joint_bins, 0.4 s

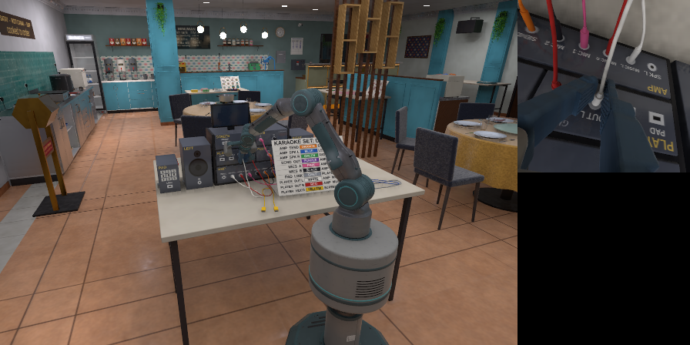R joints -38 31 95 -46 26 66, 639 371 947, 63 8 -77, -14 99 0, 10. Torso joints 67. Base. Camera -1009 593 1511, 92 -18 -36, -19 -98 -1

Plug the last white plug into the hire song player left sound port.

129 131 123 131 129 124 0 128 128 128 128
